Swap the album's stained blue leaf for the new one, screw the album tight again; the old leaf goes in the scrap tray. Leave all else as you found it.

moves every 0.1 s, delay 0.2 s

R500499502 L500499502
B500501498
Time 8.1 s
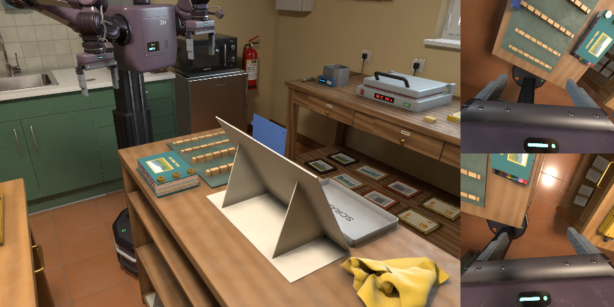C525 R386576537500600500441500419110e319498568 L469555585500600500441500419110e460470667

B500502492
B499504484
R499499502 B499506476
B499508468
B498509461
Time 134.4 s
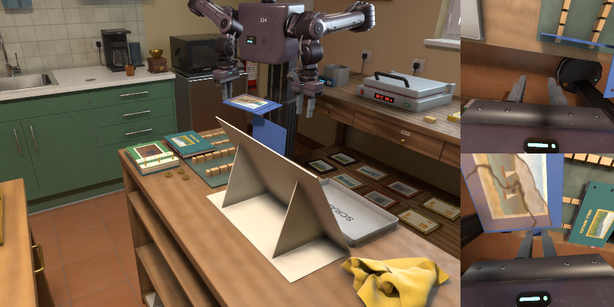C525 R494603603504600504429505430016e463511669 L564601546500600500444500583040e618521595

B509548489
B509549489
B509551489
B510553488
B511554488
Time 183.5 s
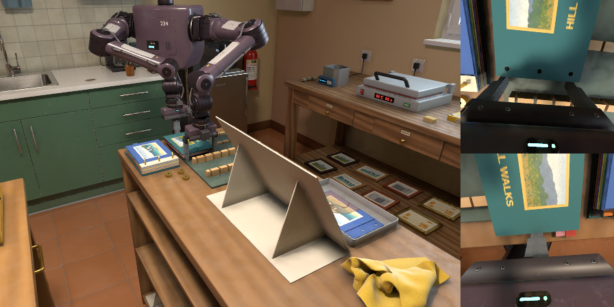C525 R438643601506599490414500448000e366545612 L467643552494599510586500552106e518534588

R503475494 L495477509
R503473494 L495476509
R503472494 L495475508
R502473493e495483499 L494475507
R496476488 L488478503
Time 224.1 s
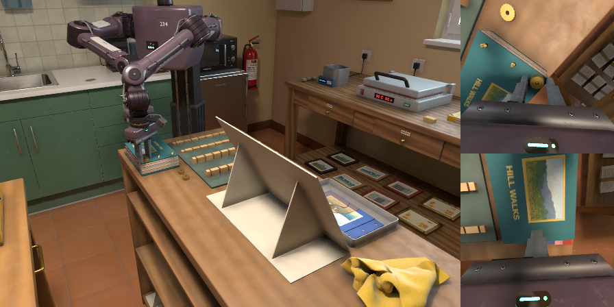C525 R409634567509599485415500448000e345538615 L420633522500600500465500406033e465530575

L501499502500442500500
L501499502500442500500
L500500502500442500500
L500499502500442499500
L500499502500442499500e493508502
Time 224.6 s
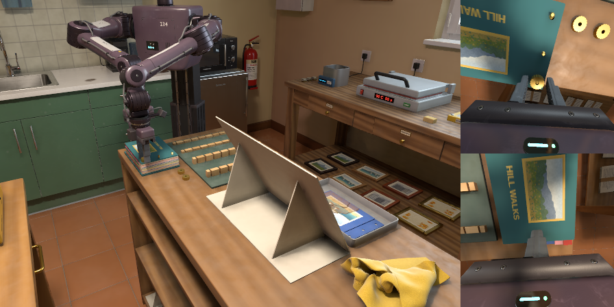C525 R409634567509599485415500448000e345538615 L420633522500600500569500428033e467538574

L500499502500442500500e495503501
L500499502499443500500e497503501
L500499502499442500500e496502500
L500499502500442500500e493499501
L500499502500442500500e493499501
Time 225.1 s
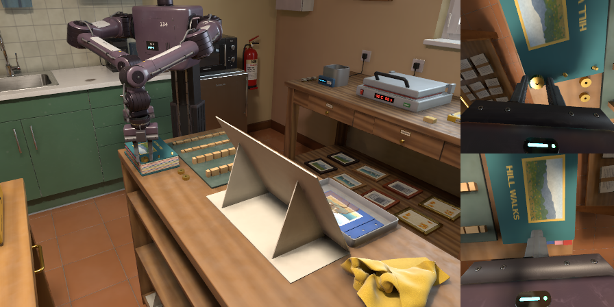C525 R409634567509599485415500448000e345538615 L420634522500600500595500530033e468541574

L499499502500442500500
L500499502500442500500e494503501
L501500502500442500481e494500500
L500499502500442500500e494500501
L500499502500446500500
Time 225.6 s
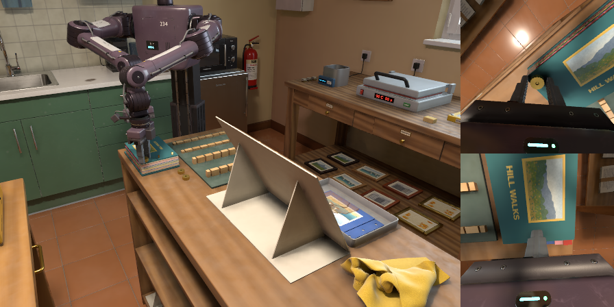C525 R409634567509599485415500448000e345538615 L420634522500600500514500599033e467541575

L500498502500467500500
L501500503500488500500
L500499502500498500500
hold
hold
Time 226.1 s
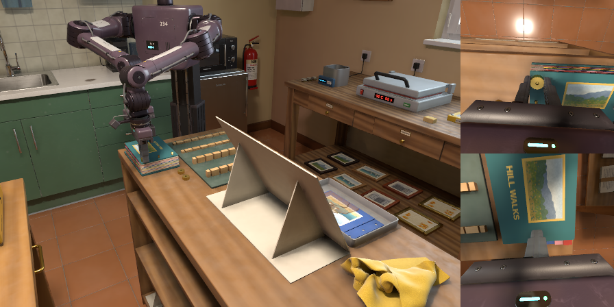C525 R409634567509599485415500448000e345538615 L420633522500600500452500588023e468542575

hold
L500499502500516500500
L500499502500531500500e492494499
R500499501 L500499502500500500500
hold
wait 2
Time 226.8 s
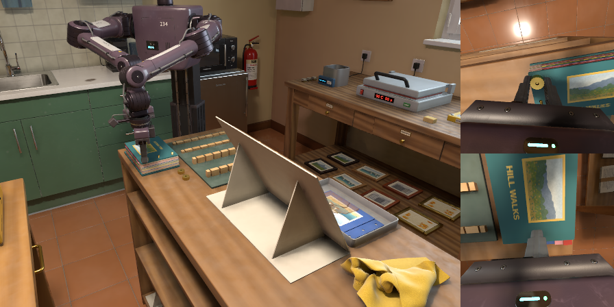C525 R409634567509599486415500448000e345538615 L420633522500600500461500592024e468541574

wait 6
R499501501
R499502501
R499502501
hold
hold
L500499502500515500500
L501499502500531500500e493492501
R500499501 L500499502500500500500
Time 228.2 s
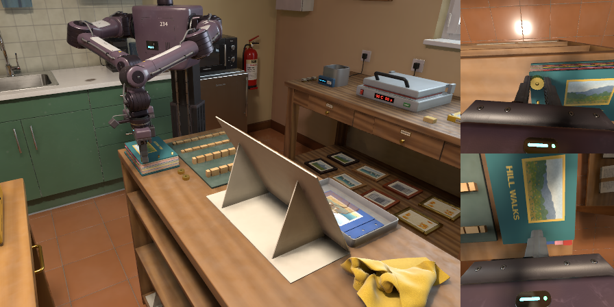C525 R409634567509599485415500448000e345538615 L420633522499600500463500593024e467541574

hold
hold
hold
hold
hold
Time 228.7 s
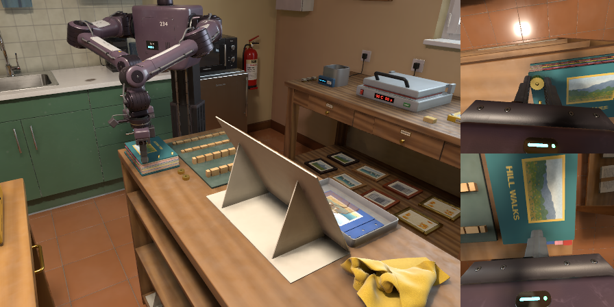C525 R409634567509599486415500448000e345538615 L420633522499600500468500595024e467540574

R500501501 L500499502500502500500
L500499502500504500500
R500502501 L500499502500507500500
L500499502500509500500
R500499501 L500499502500500500500
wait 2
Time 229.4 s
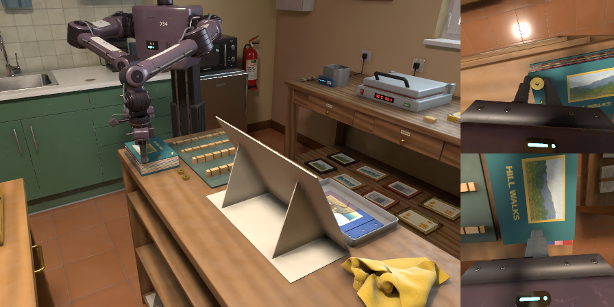C525 R409634567509599485415500448000e345538615 L420633522500600500475500597025e467539574

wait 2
L500499502500499500515
L501499502500499500509
hold
R499498502 L501497502
R499496502 L501493502
L500488502
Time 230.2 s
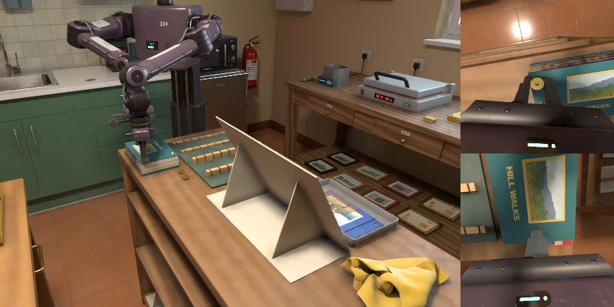C525 R409634567509599485415500448000e345538615 L420633522499600500472500596031e467540574

L502485503500497499500
R499499501500501500500 L514484503499481499500e511489499
L529487503499463500505e527487499
L544494504500455501500e539494501
L553501505501454501500e541496504
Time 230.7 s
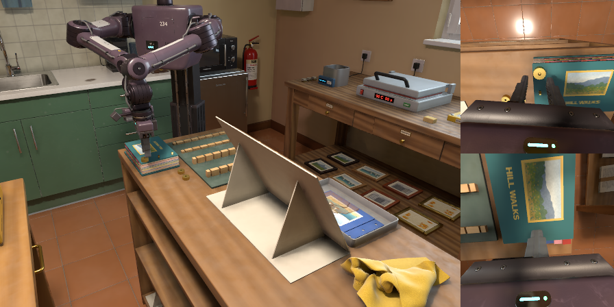C525 R408633567509599485414500449000e345537615 L424627522500600499453501588033e471535574

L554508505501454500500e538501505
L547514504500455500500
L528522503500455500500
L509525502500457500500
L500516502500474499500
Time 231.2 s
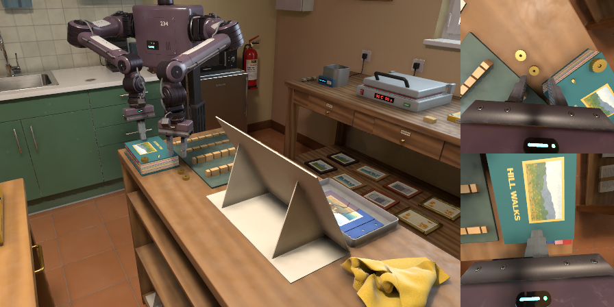C525 R409633567509599485414500449000e345537615 L451631523499600500402499519038e495535577

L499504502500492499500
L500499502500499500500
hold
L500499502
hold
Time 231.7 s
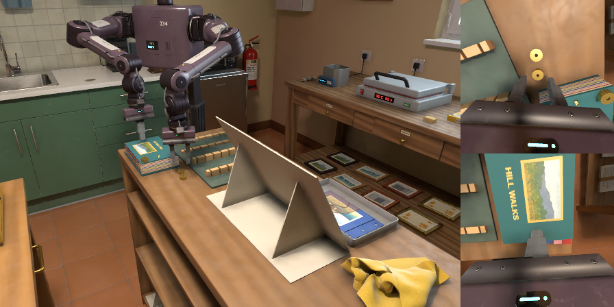C525 R408633567509599485414500449000e345537615 L452637523500600500401500487038e496540577

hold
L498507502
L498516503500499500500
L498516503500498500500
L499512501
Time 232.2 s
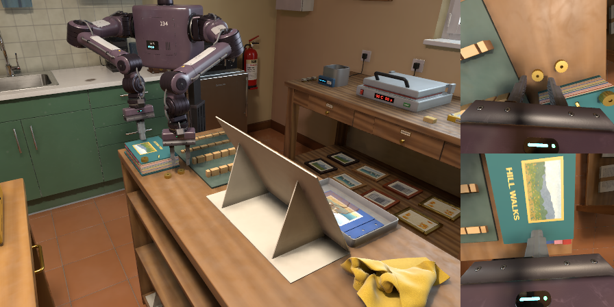C525 R408633567509599485414500449000e345537615 L452641524500600500401500486038e495543577

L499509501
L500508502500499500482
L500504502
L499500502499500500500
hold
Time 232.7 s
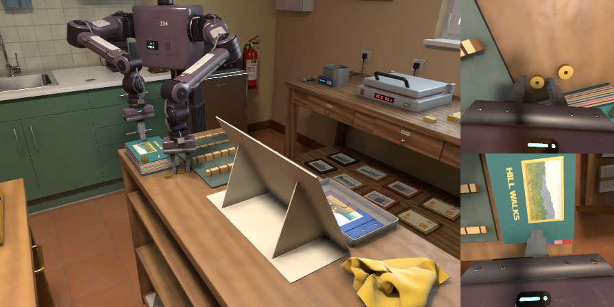C525 R409633567509599485414500449000e345537615 L452646523500600501401500484038e493545577

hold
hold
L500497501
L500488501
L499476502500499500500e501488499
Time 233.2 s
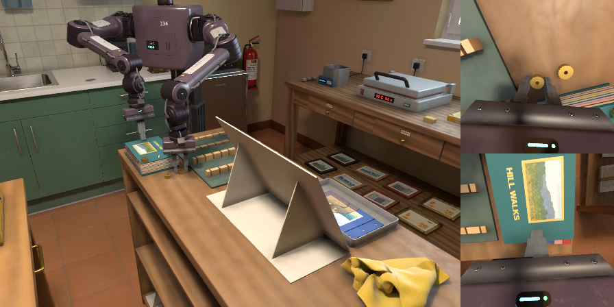C525 R409633567509599485414500449000e345537615 L451646523500600500401500485025e493546577

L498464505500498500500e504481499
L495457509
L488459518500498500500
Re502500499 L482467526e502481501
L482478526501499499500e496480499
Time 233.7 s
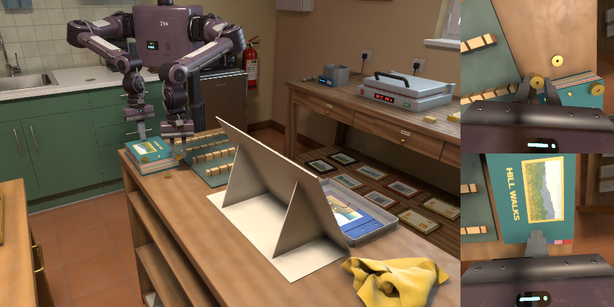C525 R409633567509599485414500449000e345537615 L449628527499600499402499482025e499536578

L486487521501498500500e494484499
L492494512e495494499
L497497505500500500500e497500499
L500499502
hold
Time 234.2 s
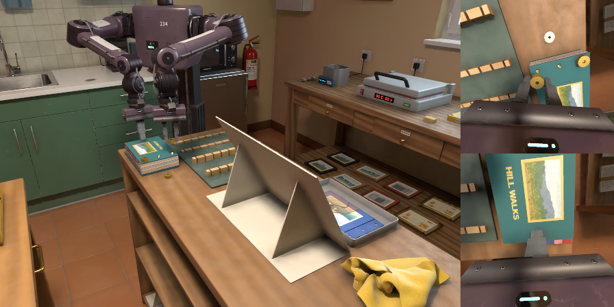C525 R408633567509599485414500449000e345537615 L443621536500600500402500480025e499529578

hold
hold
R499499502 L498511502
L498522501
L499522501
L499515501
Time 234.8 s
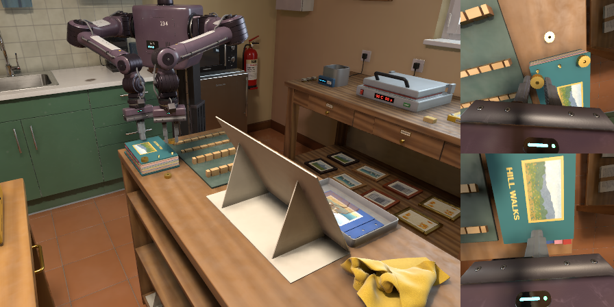C525 R409633567509599485414500449000e345537615 L443623536500600500402500480025e499530578

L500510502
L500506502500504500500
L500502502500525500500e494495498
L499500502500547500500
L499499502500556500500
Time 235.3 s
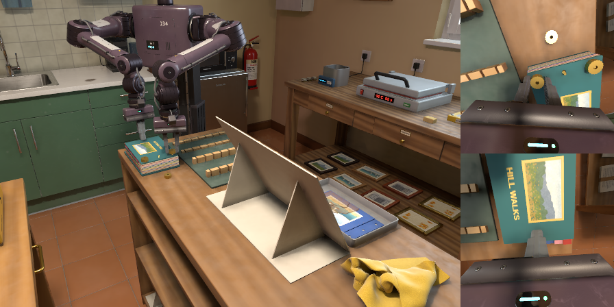C525 R409633567509599485414500449000e345537615 L443632536500600500402500482025e497535577

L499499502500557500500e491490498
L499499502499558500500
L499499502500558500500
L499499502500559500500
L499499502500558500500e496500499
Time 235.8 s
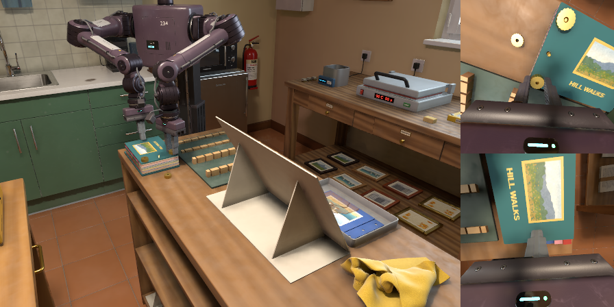C525 R409633567509599485414500449000e345537615 L443632535500600500442500582025e494528577

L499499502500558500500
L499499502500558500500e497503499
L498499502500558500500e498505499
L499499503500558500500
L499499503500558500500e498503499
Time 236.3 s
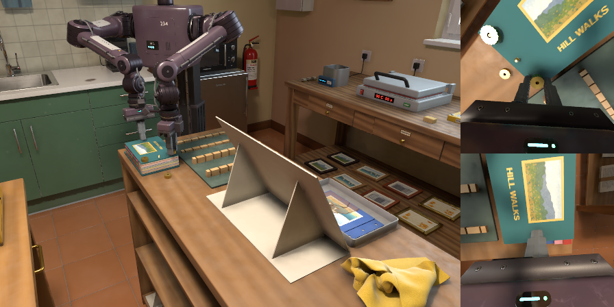C525 R409633567509599485414500449000e345537615 L443632535500600500539500592025e494527577

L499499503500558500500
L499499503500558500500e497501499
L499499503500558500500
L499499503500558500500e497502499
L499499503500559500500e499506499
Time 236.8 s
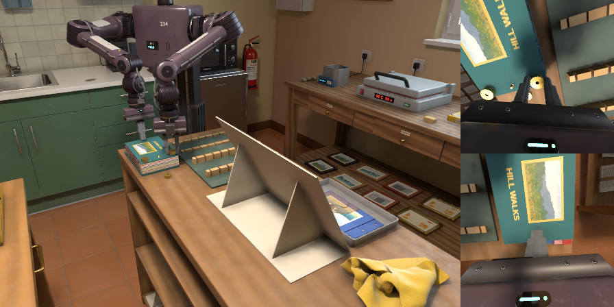C525 R409633567509599485414500449000e345537615 L443632535500600500600500506025e494527577

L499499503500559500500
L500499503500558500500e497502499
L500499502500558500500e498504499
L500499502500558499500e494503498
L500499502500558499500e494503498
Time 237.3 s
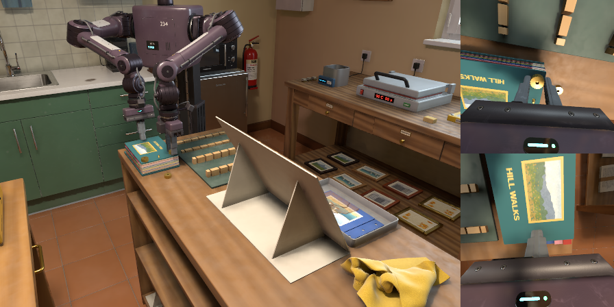C525 R409633567509599485414500449000e345537615 L442632535500600499548500412025e494527577

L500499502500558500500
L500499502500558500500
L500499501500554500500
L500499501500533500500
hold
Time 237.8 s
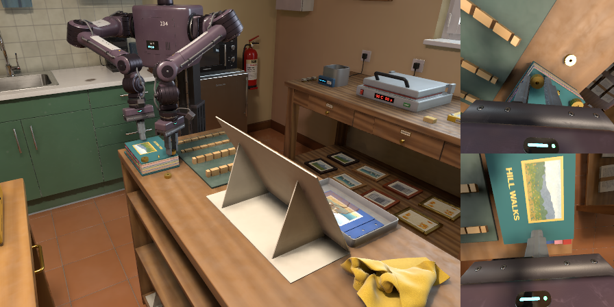C525 R409633567509599485414500449000e345537615 L442632536500600500442499419025e493525577

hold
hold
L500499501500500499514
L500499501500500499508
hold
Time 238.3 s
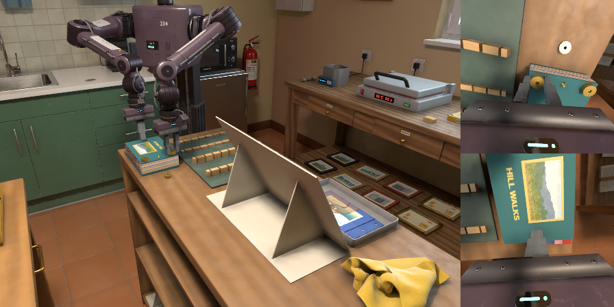C525 R409633567509599485414500449000e345537615 L442632536500600500421500439025e492523577

hold
L499499502500487500500
L499499502500463500500
L500499502500447500500
L500500502500443500500
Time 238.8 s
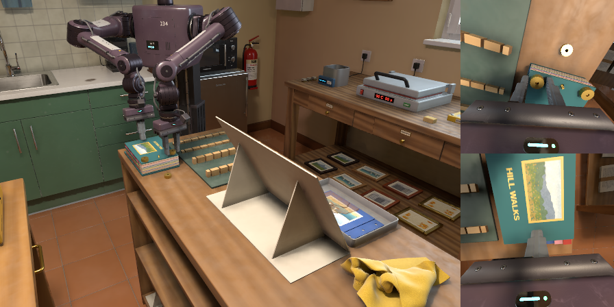C525 R409633567509599485414500449000e345537615 L442632535500600500440500420033e493525577

L499500502499442500500
L499499501499442500500
L499498501500442500500
L500499502500442500500
L500500502500442500500
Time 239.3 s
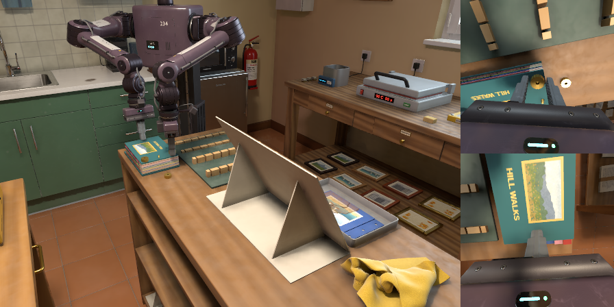C525 R409633567509599485414500449000e345537615 L442632535500600500545500411033e496533577

L500499502500442500500e499509499
L499499501500442500500
L499499501500442500500e497505499
L500499502500442500500e497502498
L499498501500442500500e497499500
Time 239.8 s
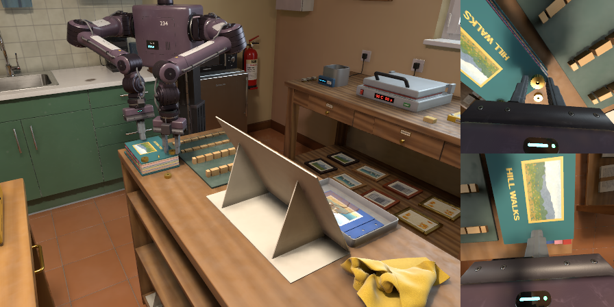C525 R409633567509599485414500449000e345537615 L442633535499600500600501491033e498537578

L500499502500442500500
L499499502500442499500e494500498
L500499502500442499500e494498498
L499498501500442500500e497499500
L500500502500442500500e497503499
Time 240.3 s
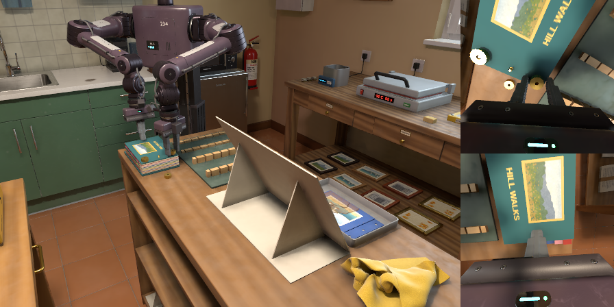C525 R409633567509599485414500449000e345537615 L442633536500600500551500586033e498537578

L500499501500442500500e497503499
L500499501500442500500e496502498
L499499501500442500500e496501499
L499499502500442500500e496499499
L499499502500442500500e496501498
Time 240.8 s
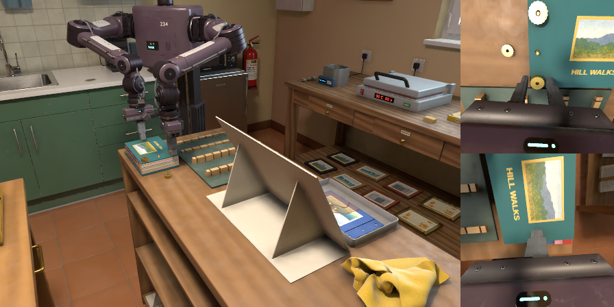C525 R409633567509599485414500449000e345537615 L443633535500600500445500584033e498537578

L500499502500442500487e497500499
L500499502500442500500
L500498501500468500500
L500500502500516500500
L499499501500548500500e493492498
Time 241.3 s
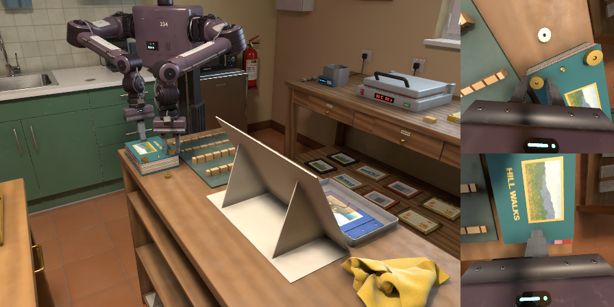C525 R409633567509599485414500449000e345537615 L443633536500600500400500493026e498538578

L499499501500557500500
L499499501500558500500e494489497
L499499501500559500500
L499499501500559500500
L499499501500558500500e491490498
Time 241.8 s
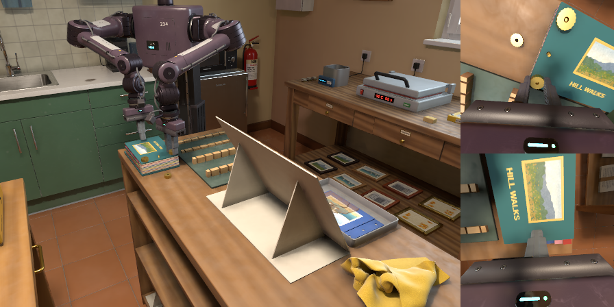C525 R409633567509599485414500449000e345537615 L443633536500600500434500575024e497534577

L499499502500558500500
L499499502500558500500
L499499502500558500500
L499499502500558500500e495497499
L499499502500558500500e496500499
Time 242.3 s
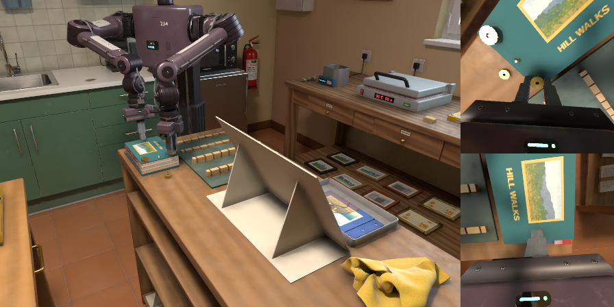C525 R409633567509599486414500449000e345537615 L443633535500600500538500592024e494528577

L499499502500558500500e498504499
L499499502500558500500
L499499502500558500500e497501499
L499499502500558500500e498504499
L499499502500558500500
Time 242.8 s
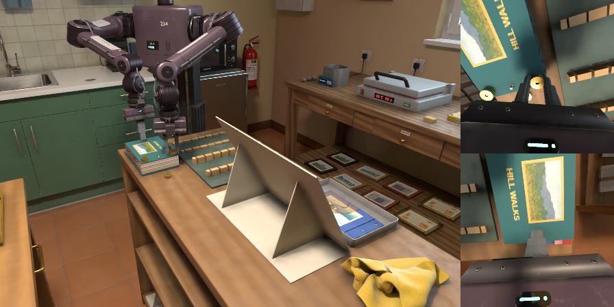C525 R409633567509599485414500449000e345537615 L443633535500600500600500505024e493527577

L499499502500558500500e497502499
L499499502500558500500
L500499502500558500500e497502499
L500499502500558500500e499506499
L500499502500558500500
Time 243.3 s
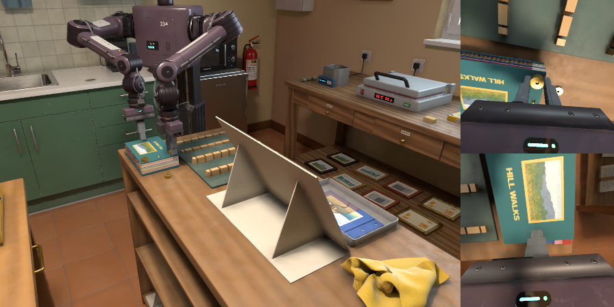C525 R409633567509599485414500449000e345537615 L442633535500600500548500412024e493526577

L500499502500558500500e497502499
L500499502500558500515
L500499502500558500509
L500499501500531500500
L499499501500483500500
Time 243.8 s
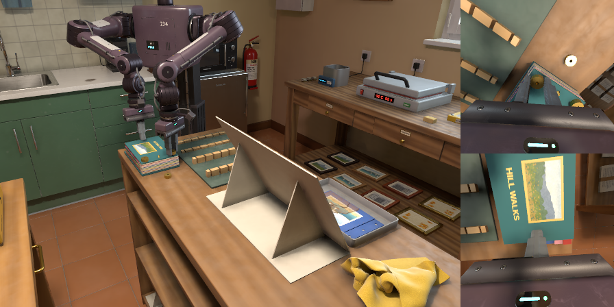C525 R409633567509599485414500449000e345537615 L442633536499600500433500426024e493525577

L499499501500452500500
L500499502500443500500
L500499502500442500500
L500499502500442500500
L500499501500442500500
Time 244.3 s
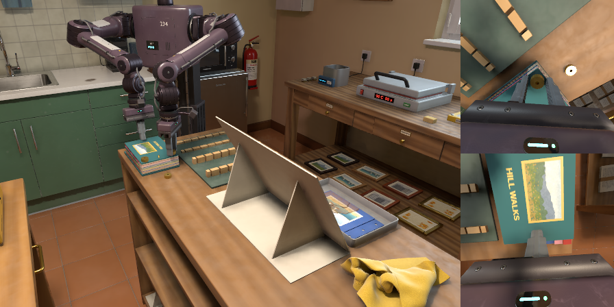C525 R409633567509599485414500449000e345537615 L442633536499600500502500400033e496530577

L499499501500442500500
L499499502500442500500
L500499502500442500500e499508499
L500499501500442499500
L499499501500442500500e496503498
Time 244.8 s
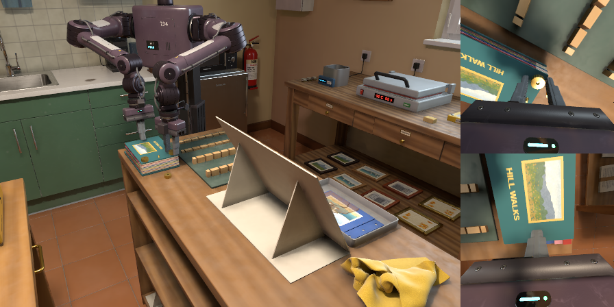C525 R409633567509599485414500449000e345537615 L443633536499600500591500459033e498536578

L499500502500442500500
L500498501500442500500e496499498
L500499502500442500500
L499498502500442500500e496501498
L500500502500442500500e496502498
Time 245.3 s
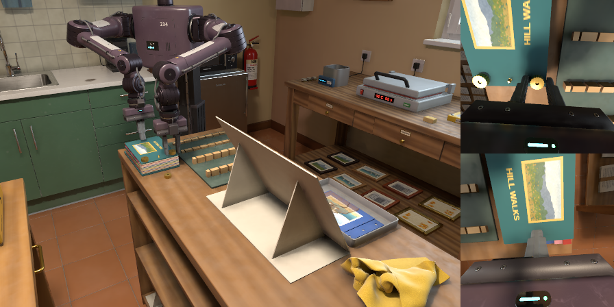C525 R409632567509599485414500449000e345537615 L442633535500600500584500555033e498537578

L499498501500442500500e495499497
L500499502500442500500
L500499501500442500500e496500498
L500500502500442500500
L499498501500442500500e496499499
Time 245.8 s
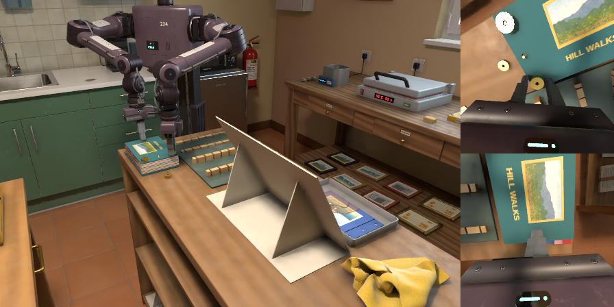C525 R409633567509599485414500449000e345537615 L442633536500600500487500599033e498538578

L500499502501442500500
L499498501500442500500e496500499
L500500502500441500487e496500498
L499499502500442500500
L500499502500456500500
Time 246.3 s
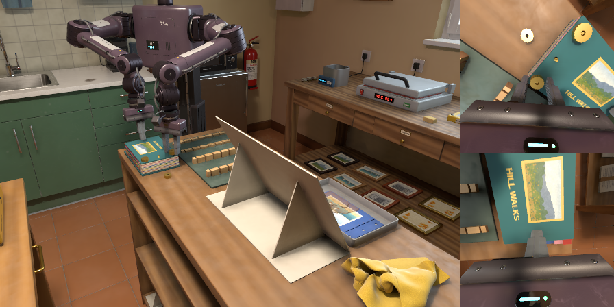C525 R409633567509599485414500449000e345537615 L442633535500600500402500520033e498538578

L500499502500479500500
hold
hold
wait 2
L499499501500525500500e494493498
L499499501500550500500
